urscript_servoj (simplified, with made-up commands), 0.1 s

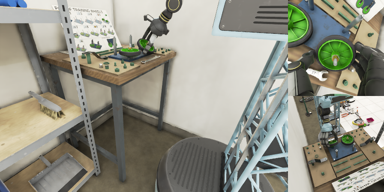R joints 11 39 -23 138 -41 -39 80, 575 -248 869, 58 -8 -81, 35 -88 34, 120, tips 0 -74 176, 30 63 178, 0 70 178, -30 64 178. Torso joints 531. Base. Camera 146 586 1012, 40 -78 -49, -88 -48 3
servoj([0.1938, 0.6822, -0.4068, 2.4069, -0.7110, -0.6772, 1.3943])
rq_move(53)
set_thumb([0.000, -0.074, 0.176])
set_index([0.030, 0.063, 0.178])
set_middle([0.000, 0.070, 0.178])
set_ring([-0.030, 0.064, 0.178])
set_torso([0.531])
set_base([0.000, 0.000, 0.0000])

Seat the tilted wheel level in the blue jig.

servoj([0.1095, 0.6527, -0.4268, 2.3767, -0.6850, -0.4976, 1.3924])
rq_move(79)
set_thumb([0.000, -0.059, 0.178])
set_index([0.030, 0.056, 0.179])
set_middle([0.000, 0.058, 0.179])
set_ring([-0.030, 0.059, 0.179])
set_base([0.000, 0.000, -0.0001])
